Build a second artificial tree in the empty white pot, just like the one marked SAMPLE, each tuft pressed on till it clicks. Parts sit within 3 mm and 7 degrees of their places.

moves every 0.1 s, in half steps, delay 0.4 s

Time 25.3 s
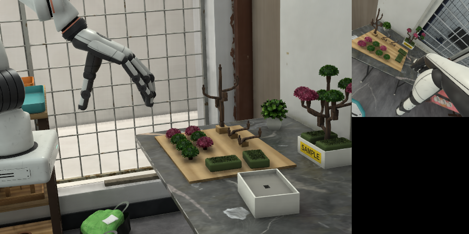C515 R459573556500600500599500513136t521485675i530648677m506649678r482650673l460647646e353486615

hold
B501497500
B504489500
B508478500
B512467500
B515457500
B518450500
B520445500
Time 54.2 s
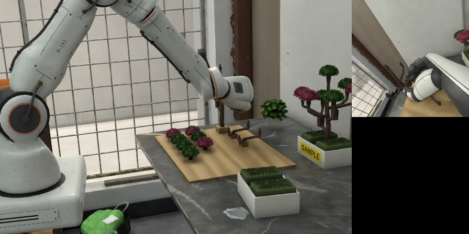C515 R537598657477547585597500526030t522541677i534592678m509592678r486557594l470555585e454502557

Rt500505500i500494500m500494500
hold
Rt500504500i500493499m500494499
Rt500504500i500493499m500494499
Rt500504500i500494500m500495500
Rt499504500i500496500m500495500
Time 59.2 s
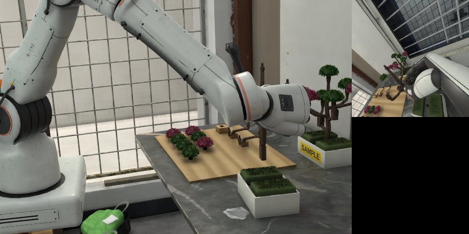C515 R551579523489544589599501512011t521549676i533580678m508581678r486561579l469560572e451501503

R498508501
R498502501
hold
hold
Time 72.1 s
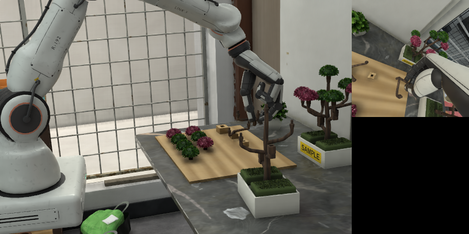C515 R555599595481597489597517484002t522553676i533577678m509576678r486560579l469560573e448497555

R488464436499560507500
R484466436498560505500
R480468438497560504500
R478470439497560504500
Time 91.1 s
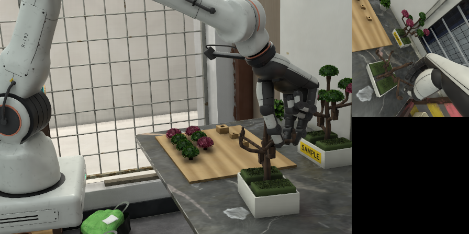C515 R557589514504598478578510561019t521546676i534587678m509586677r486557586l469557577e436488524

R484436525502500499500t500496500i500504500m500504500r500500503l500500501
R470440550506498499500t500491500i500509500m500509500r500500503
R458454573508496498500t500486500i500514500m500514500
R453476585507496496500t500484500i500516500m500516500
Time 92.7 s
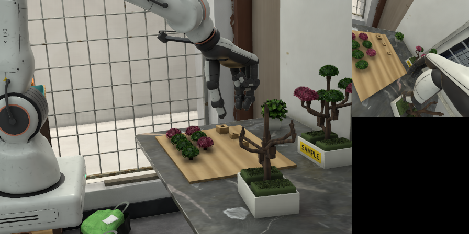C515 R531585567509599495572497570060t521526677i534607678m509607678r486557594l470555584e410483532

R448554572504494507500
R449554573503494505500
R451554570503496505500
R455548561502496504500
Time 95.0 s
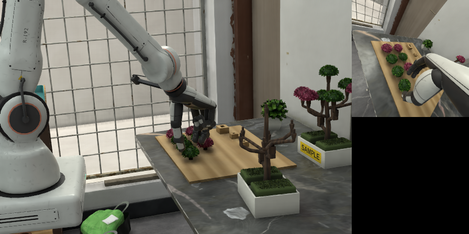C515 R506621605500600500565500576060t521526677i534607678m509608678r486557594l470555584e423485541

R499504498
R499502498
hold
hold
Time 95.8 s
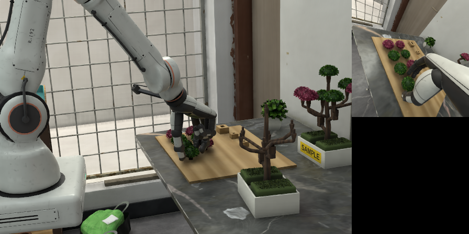C515 R506626605500600500565500576060t521526677i534607678m509608678r486557594l470555584e426486543

Rt500499500i500496500m500495500
Ri500496500m500495500
Ri500496500m500495500
R499494498i500496500m500501500
R499486498i500496500
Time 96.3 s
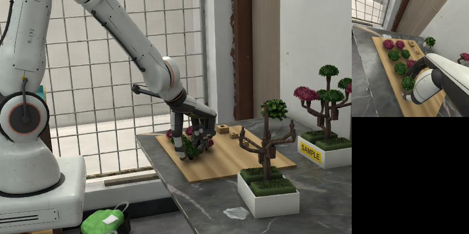C515 R505626605500600500565500576050t521530677i534601678m509601678r486557594l470555584e426486543

R503474496t500504500i499500500m500498500
R508466489t501510499i499498499m499494499r500500498l501500498
R521454475t501515497i499495498m499492498r500500496l501501496
R540442460503500501500t501516497i499492499m500492498r500500496
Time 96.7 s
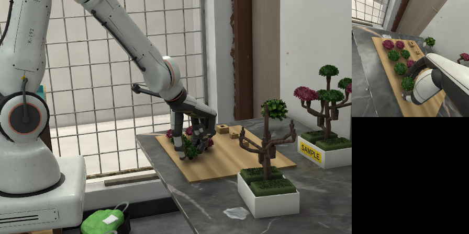C515 R506625605500600500565500576049t521528677i534597678m509600678r486557594l470555584e426486542

R550434450504500500500t501516497i499492499m500491498r500500496l501501496
R554430444504500500500m500491497r500500496l501501497
R554426444504500500500i499492498r500501496l500501497
R556424447503500501500r500501496l500501497
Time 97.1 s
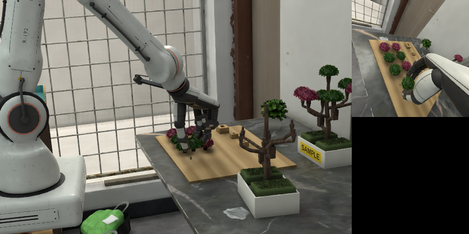C515 R510615600501600501565499576046t521531677i533598678m509598678r486557590l470556581e421484538

R557430446501502502500
R557442442498504501500r500501496l500501497
R560454435496506500500
R562464430495508498500t500516497r499501497l500501497
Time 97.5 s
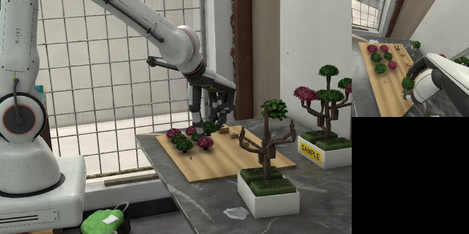C515 R522599589501600505564496576045t521530677i533597678m509598678r486558585l470558577e418484535

R565470424495508498500
R565476424495508498500r499502498
R564480424495508498500
R558484427494508497500
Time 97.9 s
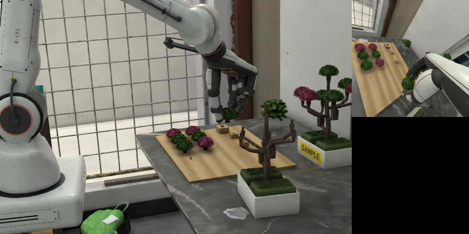C515 R535589575501600503568497573045t521530677i533597678m509597678r486559581l469559573e422484533

R549492439495508498500
R538502457495506498500
R522512477
R507514492
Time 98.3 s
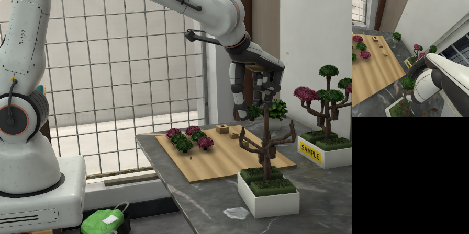C515 R549584558502600500572499570045t521531677i533597678m509598678r485560580l469559572e430486531

R500512500
R498506501
R498502501
hold
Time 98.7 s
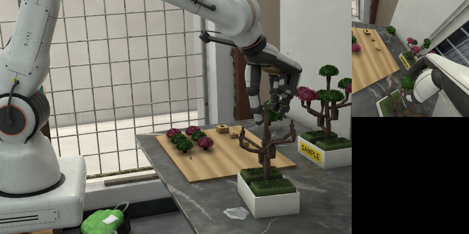C515 R555586551502600498574501568045t521531677i533597678m509598678r485560580l469559572e435488530

hold
hold
hold
hold
R497498499
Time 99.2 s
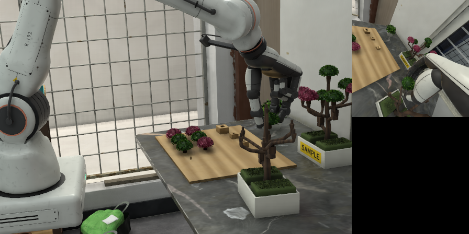C515 R555588551502600497574500568045t521531677i533597678m509598678r485560580l469559572e436488530

R496498500
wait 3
R497498499501500497500
R496500497502500495500
R495500498502500495500
R495502498500500496500
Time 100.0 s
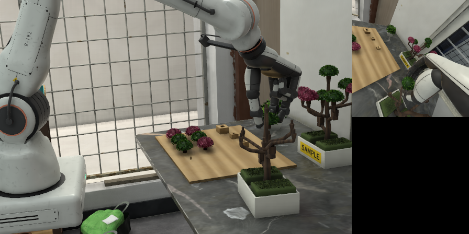C515 R555588552502600497574500568045t521531677i533597678m509598678r485560580l469559572e435488530

R497502499500500496500
R500506500
R499508498
R497508499
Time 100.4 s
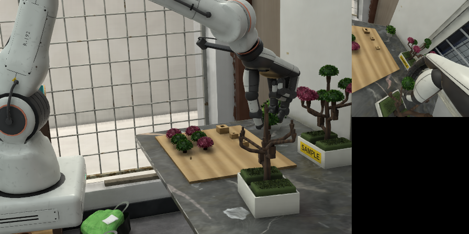C515 R554588552506600498574497568045t521531677i533597678m509598678r485560580l469559572e434487530

R497504499
hold
hold
hold
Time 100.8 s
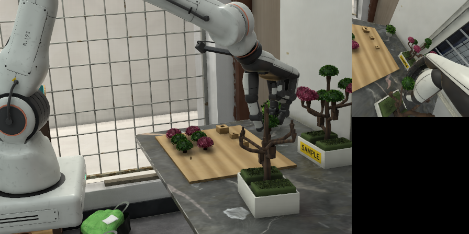C515 R554590551507600498574497568045t521531677i533597678m509598678r485560580l469559572e434487530

R499502498
R499508498
R499512498
R499510498
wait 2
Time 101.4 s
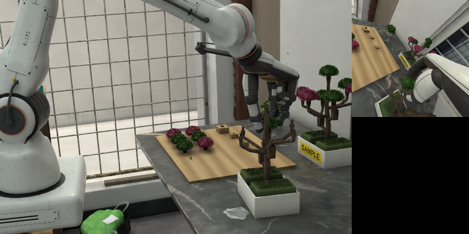C515 R555591551507600498574497568045t521531677i533597678m509598678r485560580l469559572e434487530

R499498498
R499494498
R497490499
R497488499
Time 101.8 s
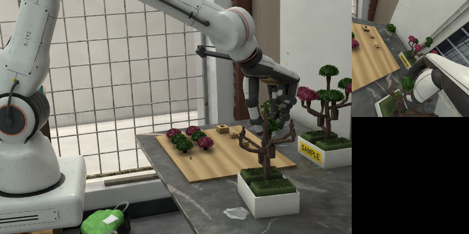C515 R555592552507600498574497568045t521531677i533597678m509598678r485560580l469559572e435488530

hold
R497496499
hold
hold
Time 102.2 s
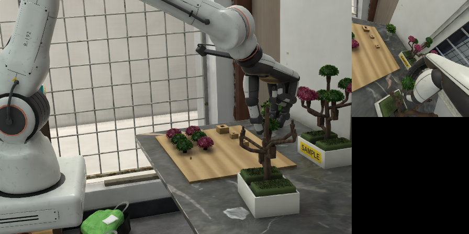C515 R555591551507600498574497568045t521531677i533597678m509598678r485560580l469559572e434487530

R500502500
R499506498
R497506499
R497504499t500512498i500494499m500494498
Rt500504500i500498500m500498500
R499500498t500499500i500501500m500501500
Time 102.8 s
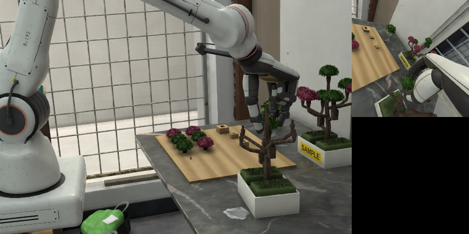C515 R555591551507600498574497568045t521531677i533597678m509598678r485560580l469559572e435488530

Rt500499500i499501500m500501500
Rt500498500i499502500m500501500
Rt500498500i500502500m500502500
Rt500495500i500507500m500507500r500499502l500499502
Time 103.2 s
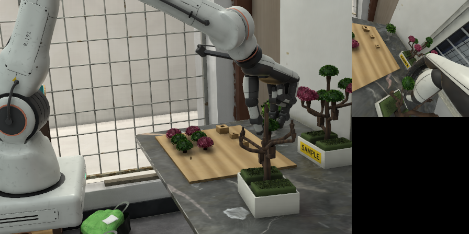C515 R555592551507600498574497568047t521530677i534598678m509599678r485560580l469559572e435488530

Ri500507500m500507500r501496504
Rt501499500r500498508l501497507
Rr500499506l501498505
R497494499r500500504l501497505
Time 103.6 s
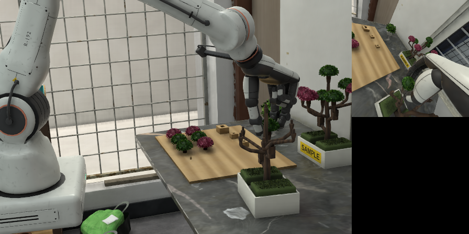C515 R555592551507600498574497568054t521527677i533602678m509603678r485560580l469559573e435488530

R497480499r500500503l501498504
R496462502r500500503
R494452510r500500503l501500502
R486452521501498502500r500500503l500501502
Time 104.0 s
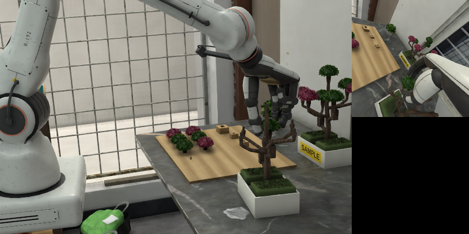C515 R555592551507600498574497568060t521525677i533607678m509607678r486557588l469556579e435488530

R475462546r500500503
R464474572504496503500l500501502
R457494585504494503500
R455510586504494503500
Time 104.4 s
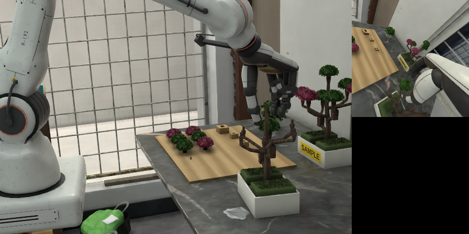C515 R553583554506600498573497568060t521526677i533607678m509607678r486557592l470555583e431486531

R454524591505492504500
R456532590506490506500
R456542583505492504500
R457548580502494504500
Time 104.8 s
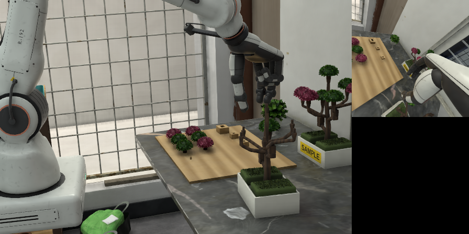C515 R545581571505600500571497570060t521526677i533607678m509607678r486557594l470556585e425485533

R459552579499494503500
R458550577
R456552578501498502500
R456552578
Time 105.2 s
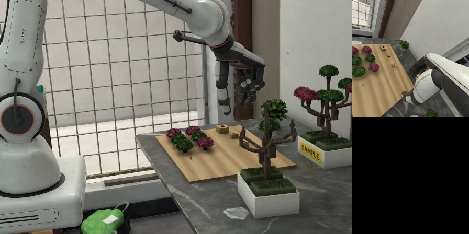C515 R536590590501600502567498574060t521526677i533607678m509607678r486557594l470556585e425485537

R454554579500498500500
R452552576
R460544565
R467540557502500499500
